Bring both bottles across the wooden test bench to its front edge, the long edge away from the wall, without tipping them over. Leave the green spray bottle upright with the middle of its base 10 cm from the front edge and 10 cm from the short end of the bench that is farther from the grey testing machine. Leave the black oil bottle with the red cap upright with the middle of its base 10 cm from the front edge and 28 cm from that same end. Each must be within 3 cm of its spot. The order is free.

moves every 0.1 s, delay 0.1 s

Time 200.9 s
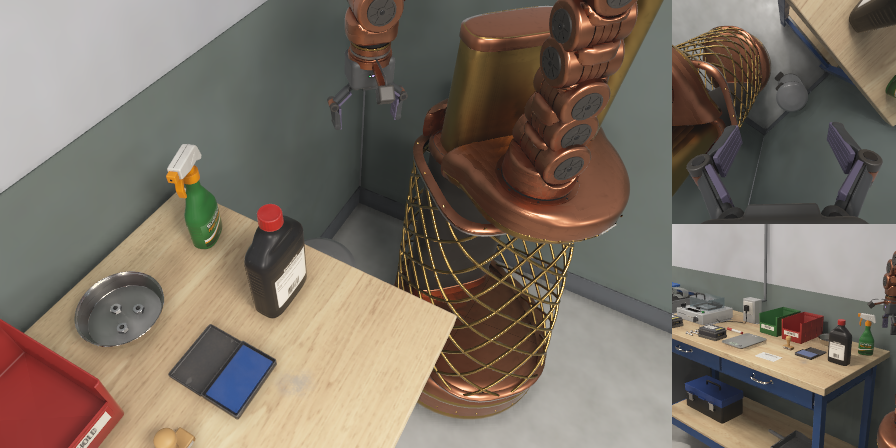C550 R514643431500600500403500475096e567558444

hold
R496501495496503501500
R490503487491508501500
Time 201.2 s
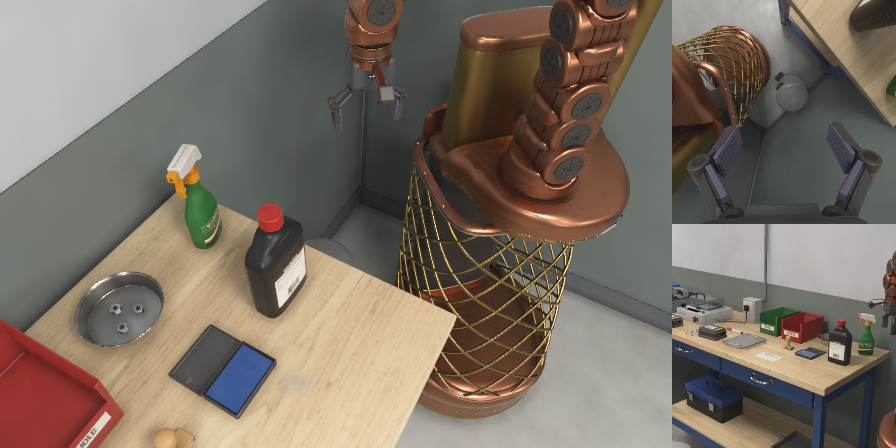C550 R514643431500600500403500475096e567559444

R485504482487511502500
R483504480485512502500
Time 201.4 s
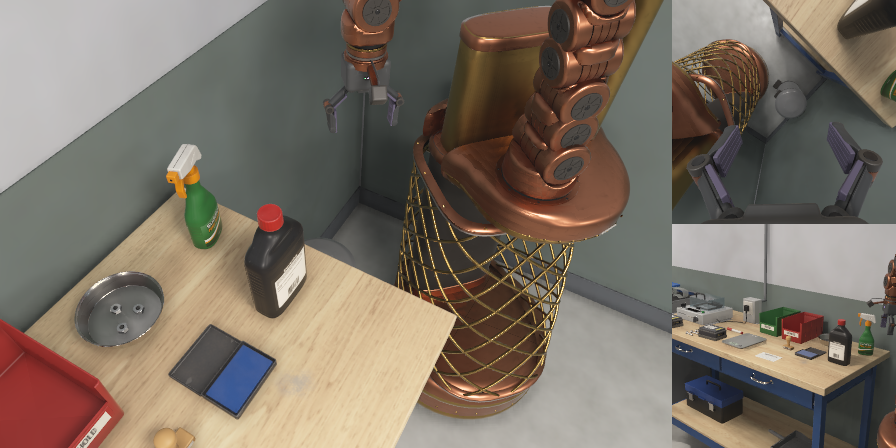C550 R511644427499600492402497482096e566559446

R484504479484513502500
R482505479484513502500
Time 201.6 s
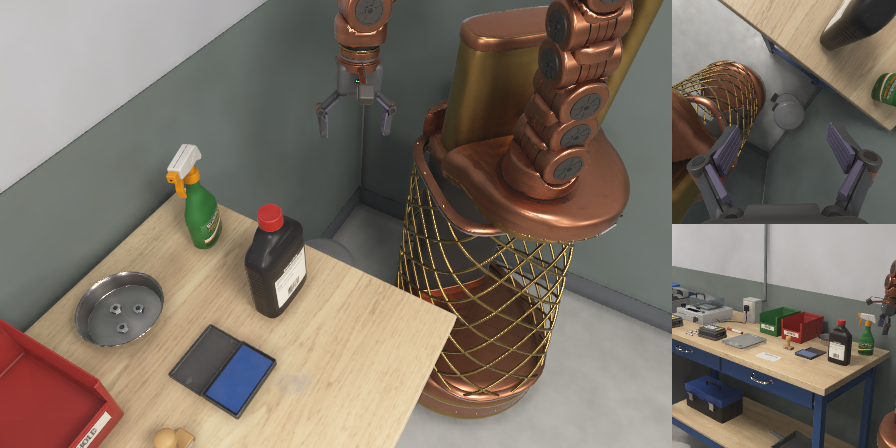C550 R508645424497599484401495489096e563560449

R483505480484513503500
R484505480483513503500
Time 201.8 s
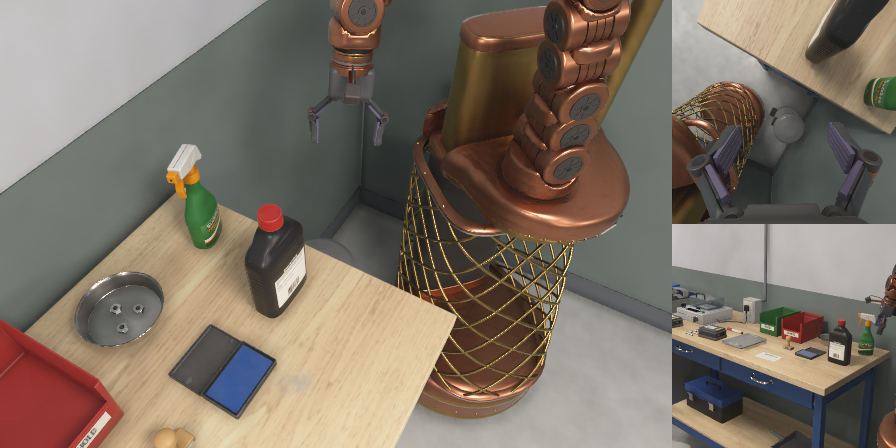C550 R504646419493595471400493501096e561562453

R485504479483513502500
R484505478484513502500
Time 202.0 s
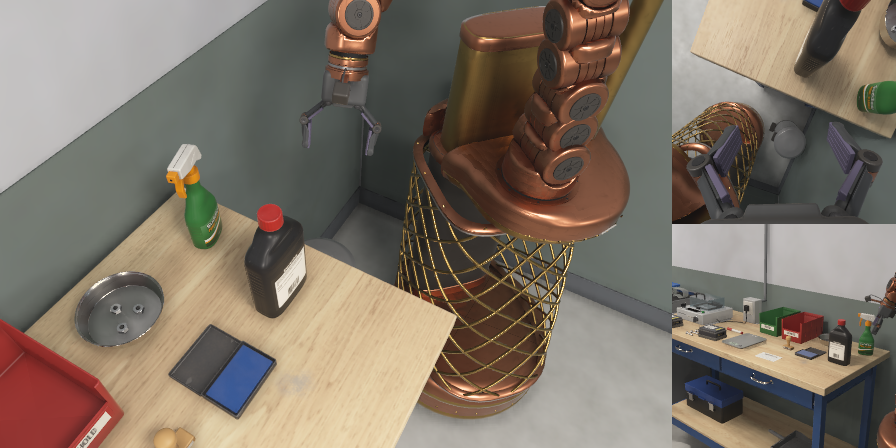C550 R500647414487591460401491512096e560564456

R484505478484513503500
R483505479484513503500
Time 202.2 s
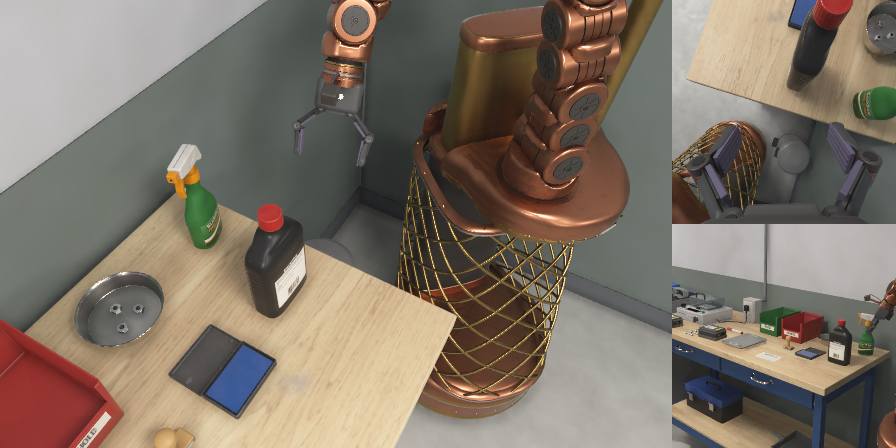C550 R496648410482586452403492522096e558567459

R483506479484514502500
R483507479484514502500
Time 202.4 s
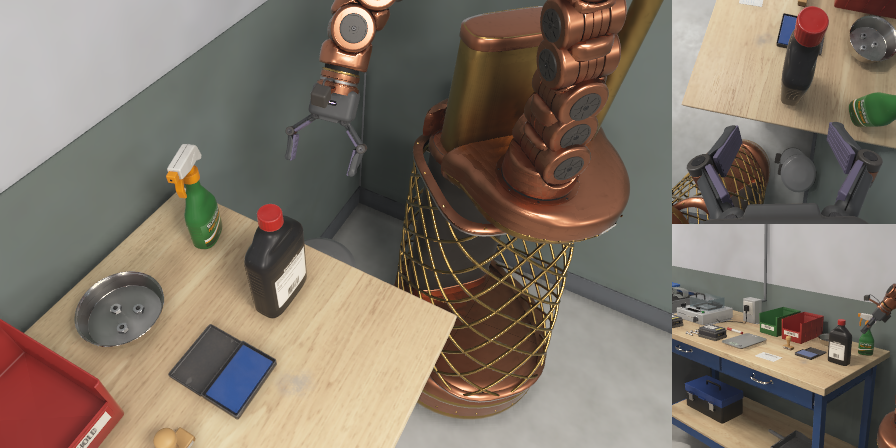C550 R492649405476580445405494532096e556570462

R485506481485513503500
R487507482486511503500
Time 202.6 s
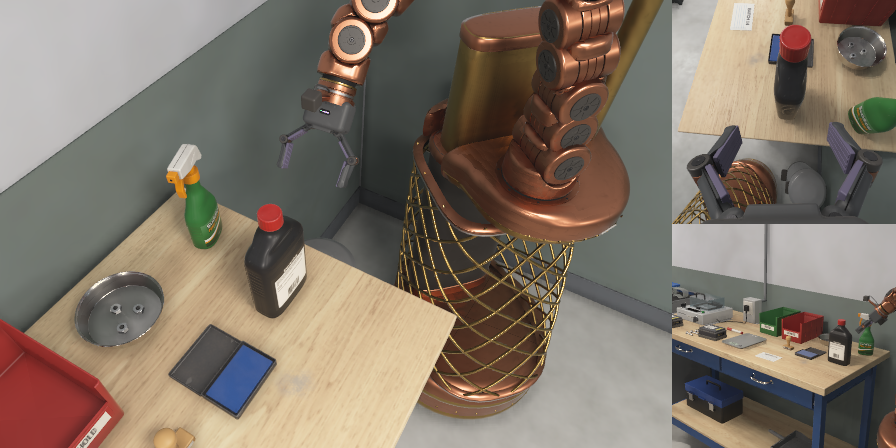C550 R490650402471575440408496540096e554574465

R492506487489508502500
R497503494
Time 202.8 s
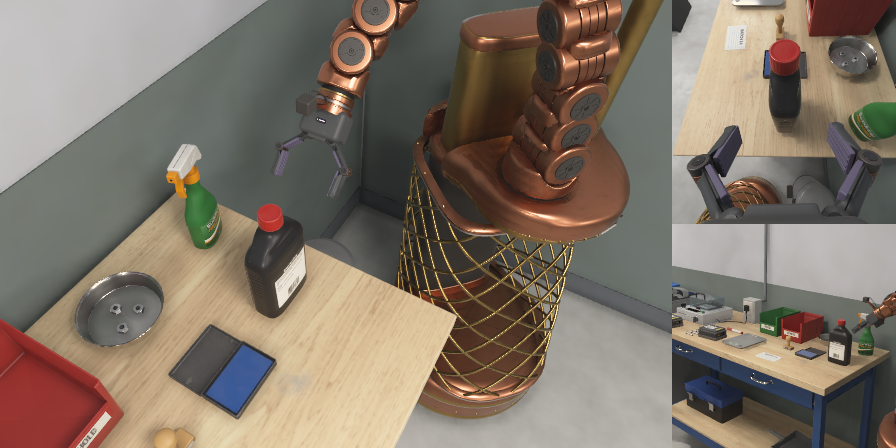C550 R486651398464568436412498547096e553578467

hold
hold
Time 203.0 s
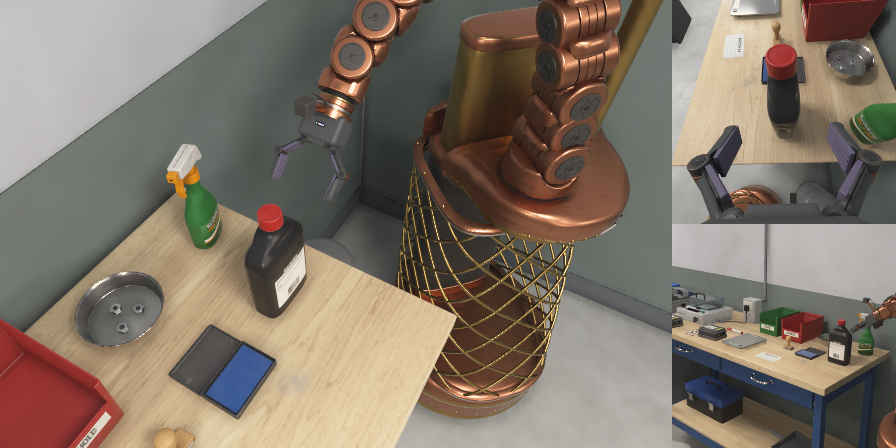C550 R486652397462564434414500550096e552580469

hold
R496506493
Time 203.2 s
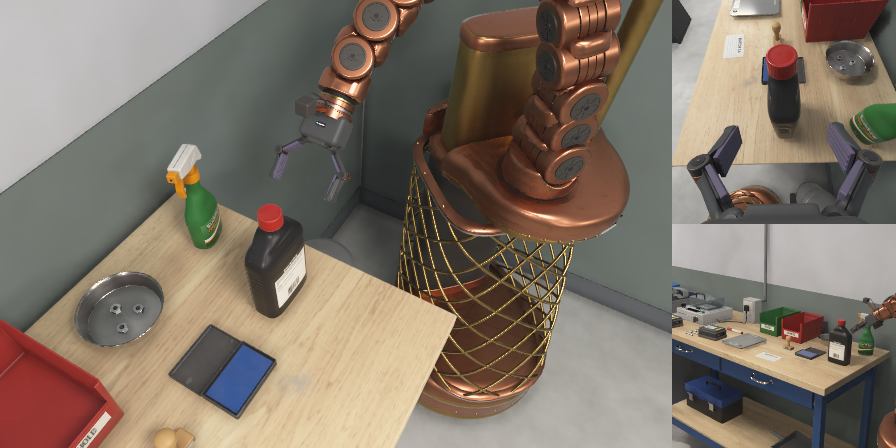C550 R486652397461564434414500550096e552581469

R491513486
R487521478
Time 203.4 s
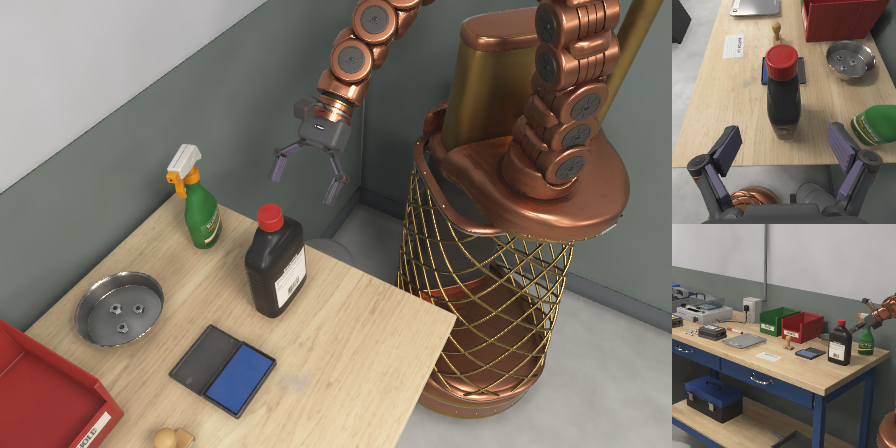C550 R484654395462564434413500550096e551581468

R484525473
R482528471
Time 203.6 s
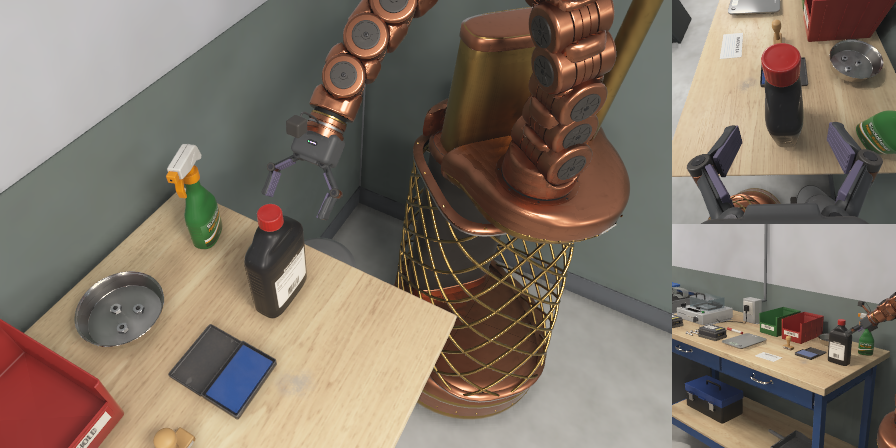C550 R482658390462564434413500550096e546584465

R484527472
R489521478
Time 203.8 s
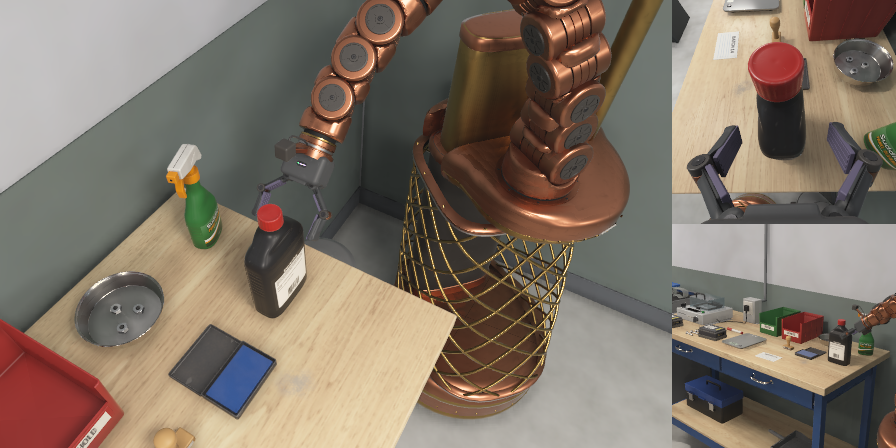C550 R477664384462565434413500550096e540589460

R492515484
R496506493
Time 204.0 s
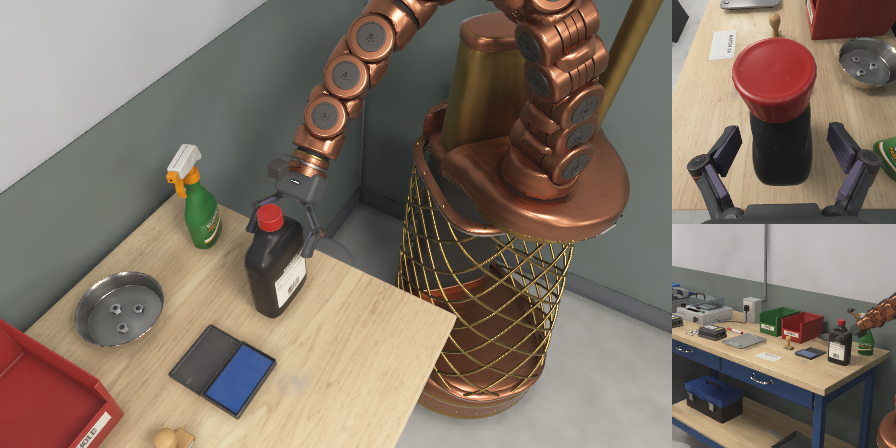C550 R476668380463565434413500550096e536593456

R499501497
hold
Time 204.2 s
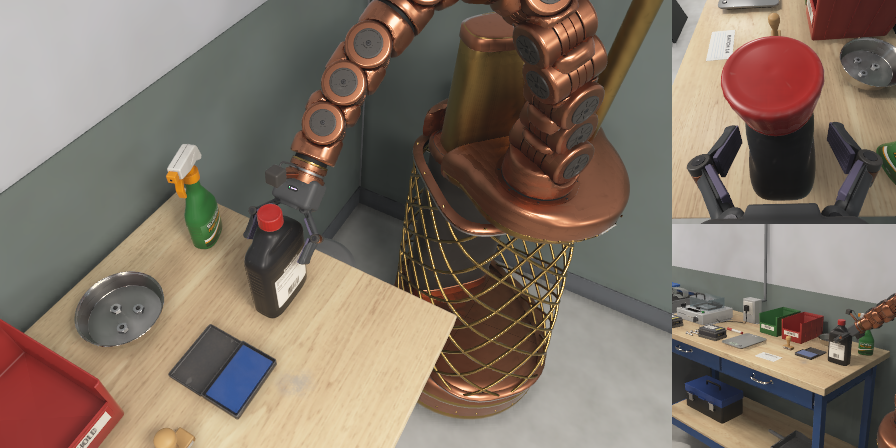C550 R474669378462564434413500550096e534594455

R500500500
hold
R500500500500500500460
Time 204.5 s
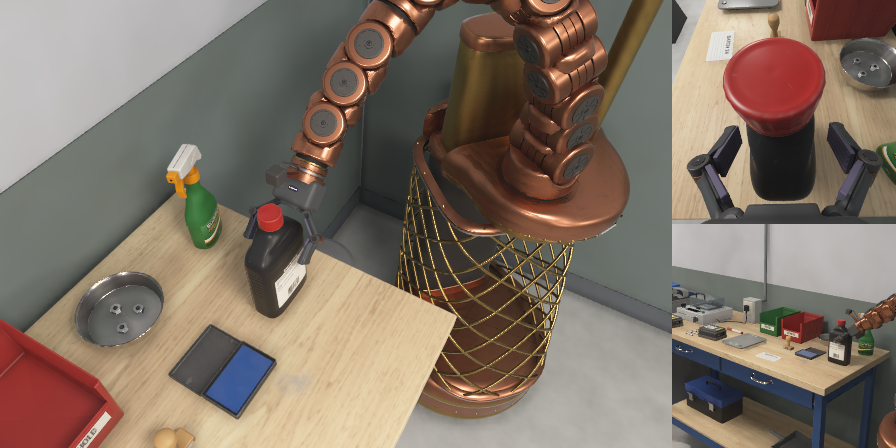C550 R474669378462564434413500550096e534594455

R500500500500500500460
R500500500500500500460
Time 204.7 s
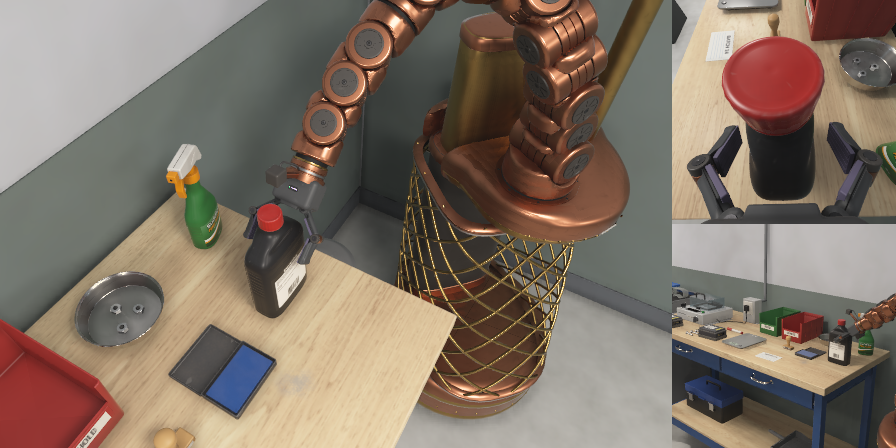C550 R474669378462564434413500550094e534594455

R500500500500500500460
R500500500500500500460
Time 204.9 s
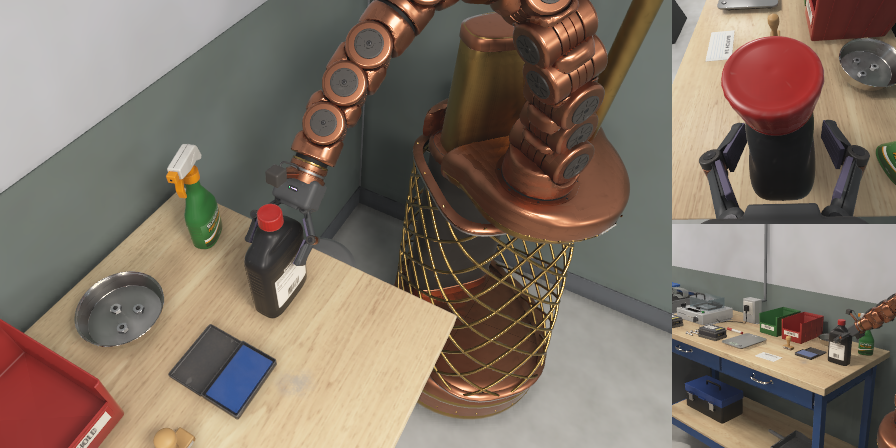C550 R474669378462564434413500550085e534594455

R500500500500500500460
R500500500500500500460
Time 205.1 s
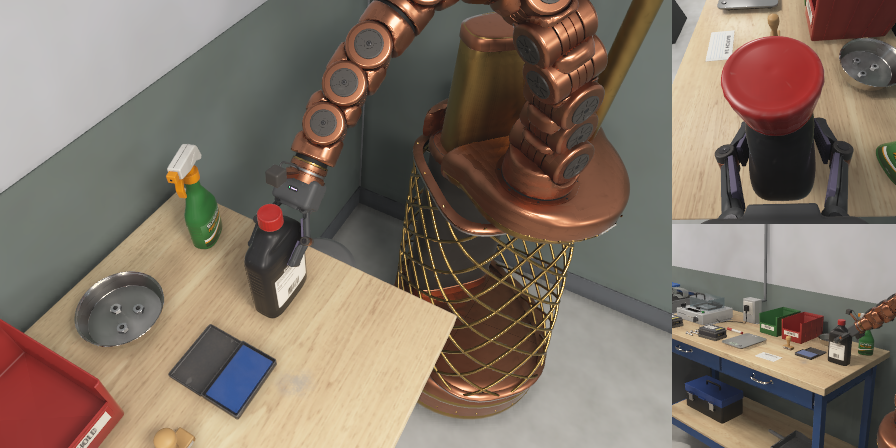C550 R474669378462564434413500550063e534594455

R500500500500500500460
R500500500500500500490
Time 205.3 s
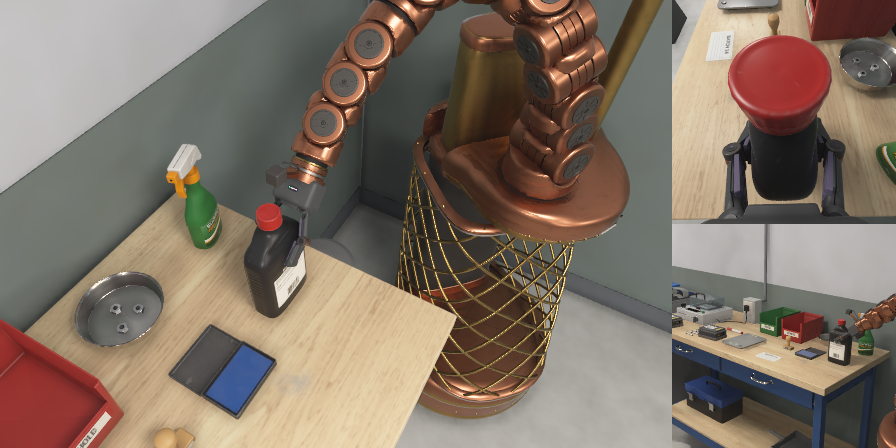C550 R474669378462564434413500550057e534594455

R500500500500500500490
R500500500500500500490
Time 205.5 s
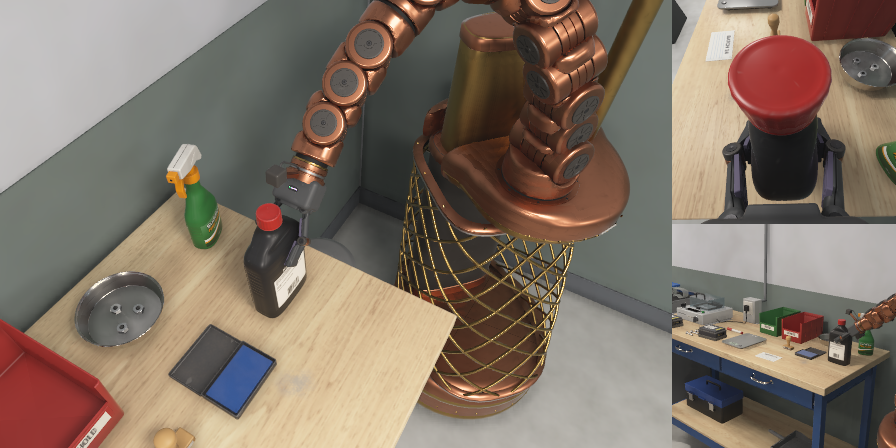C550 R474669378462564434413500550057e534594455

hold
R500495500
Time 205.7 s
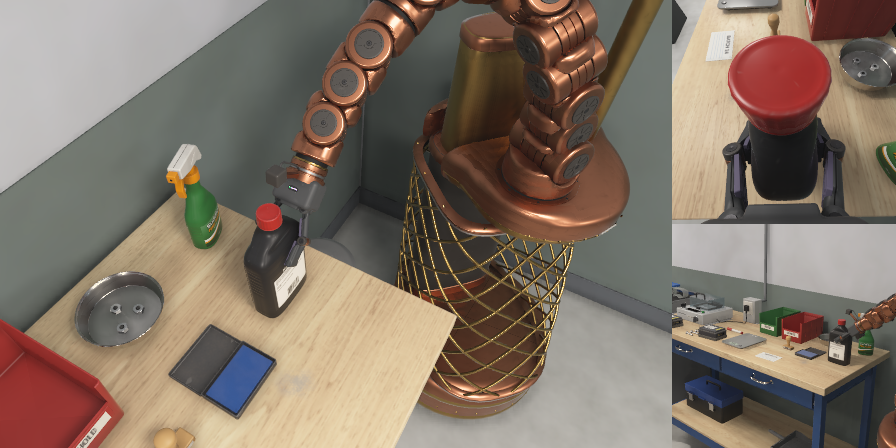C550 R474669378462564434413500550057e534594455

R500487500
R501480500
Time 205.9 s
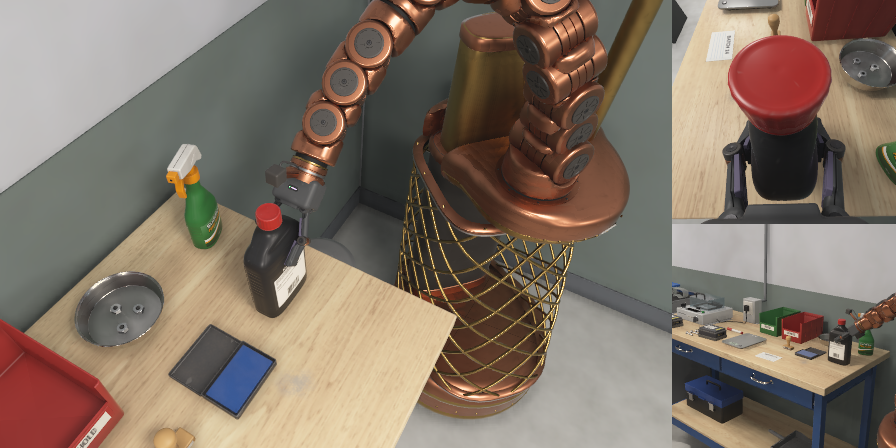C550 R475668378462565434413500550057e534594454

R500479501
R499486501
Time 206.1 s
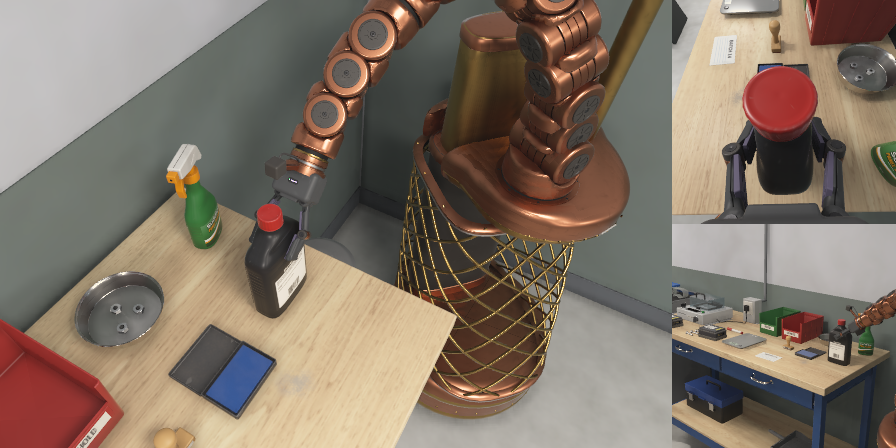C550 R475664378462565434413500550058e536591454

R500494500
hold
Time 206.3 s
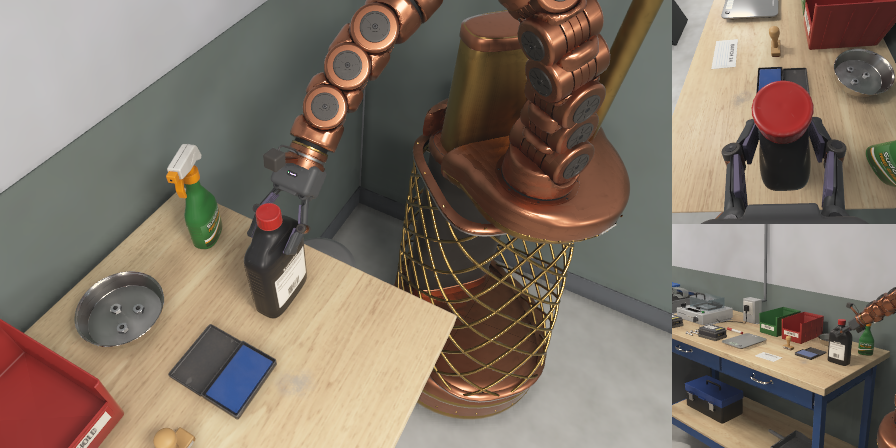C550 R474661379461564434414500550058e537588454

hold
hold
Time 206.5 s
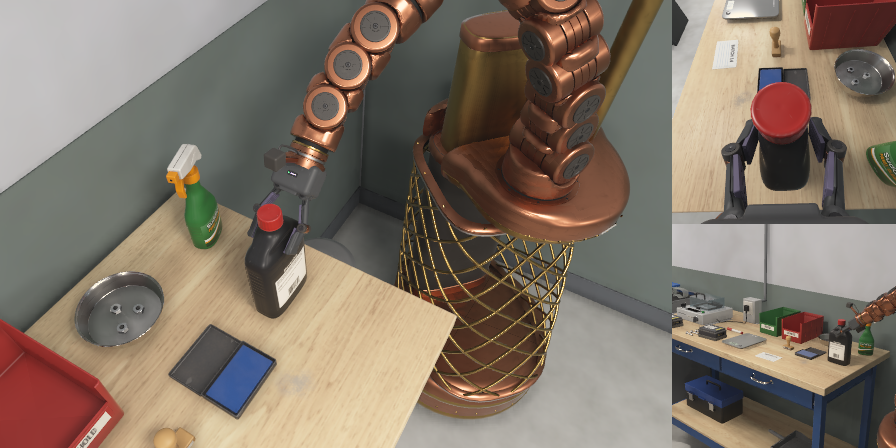C550 R475661378461564434414500550059e537588454

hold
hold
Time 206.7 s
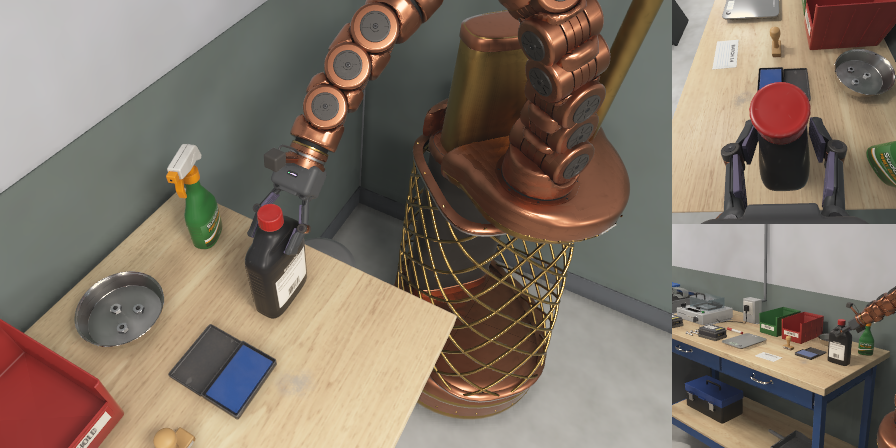C550 R475661378462564434413500550060e537588454

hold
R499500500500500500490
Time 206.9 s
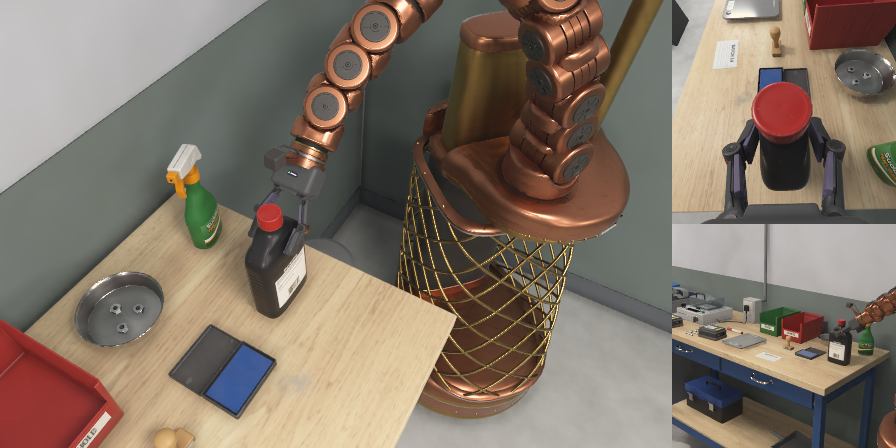C550 R475661378462564434413500550057e537588454

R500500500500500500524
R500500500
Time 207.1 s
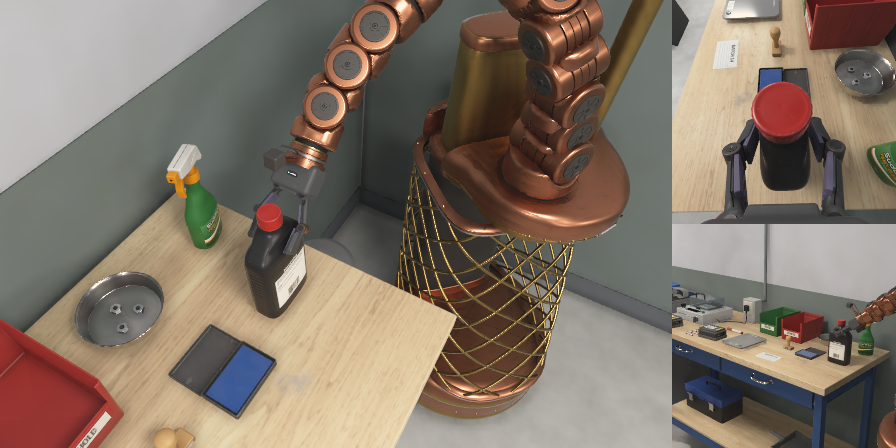C550 R475661378462564434413500550059e537588454

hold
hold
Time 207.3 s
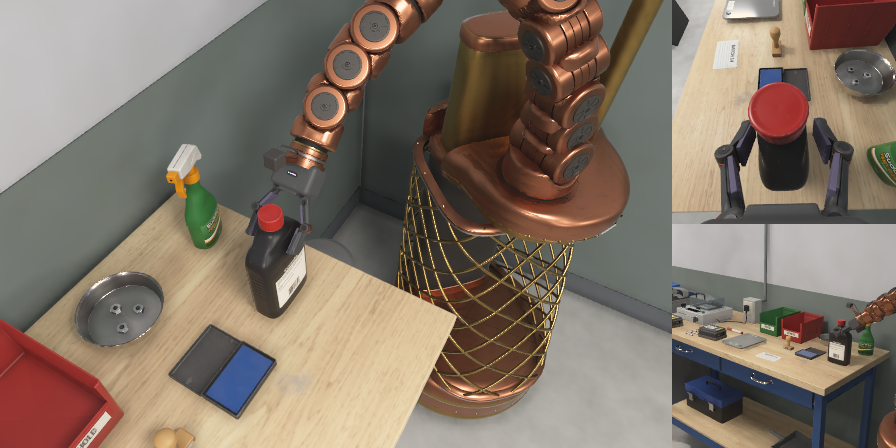C550 R475661378462564434413500550068e537588454

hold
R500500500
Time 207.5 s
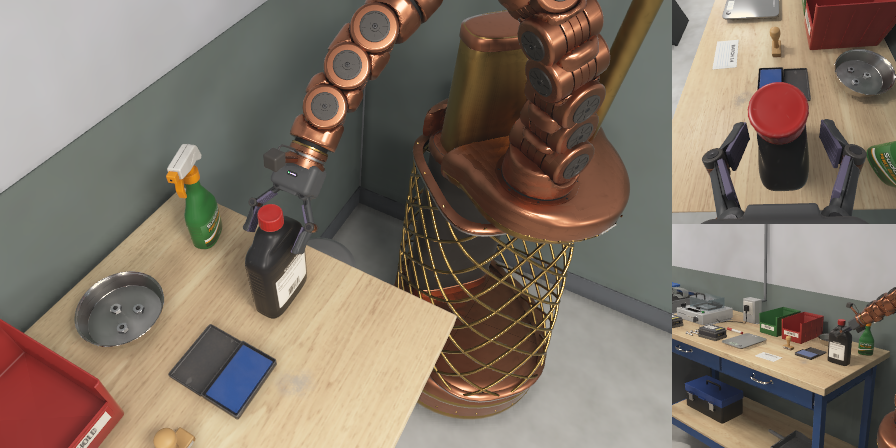C550 R475661378462564434413500550082e537588454

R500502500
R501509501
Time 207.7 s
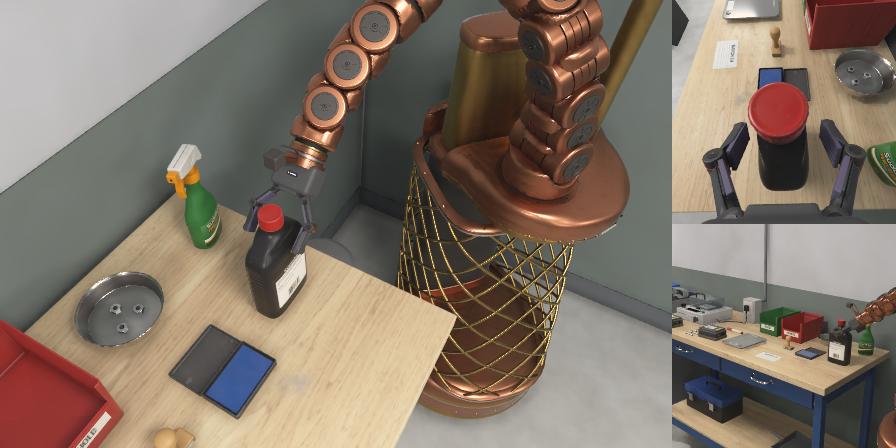C550 R475661378462564434413500550081e537588454

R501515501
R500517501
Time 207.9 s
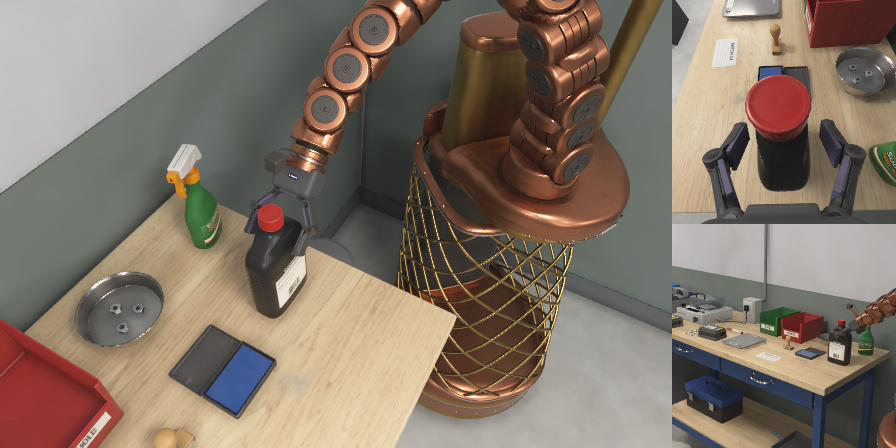C550 R475663378462564434413500550081e537590454

R499515501500501500500
R499509501
